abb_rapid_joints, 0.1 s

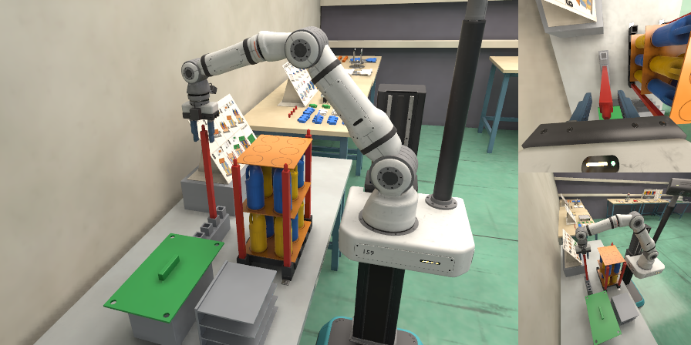R joints 97 33 74 0 72 -97, -19 -609 415, 0 1 -100, 0 100 1, 48. Torso joints 553. Base. Camera 1071 -20 868, -85 -31 -43, -32 95 -5
MoveAbsJ [97.3,33.4,74.5,-0.1,72.5,-97.3], vmax, fine, tool0;
g_MoveTo 47.6;
Set_torso [552.8];
Set_base [0.0,0.0,0.0];

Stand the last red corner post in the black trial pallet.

MoveAbsJ [97.4,33.6,75.8,-0.1,70.9,-97.3], vmax, fine, tool0;
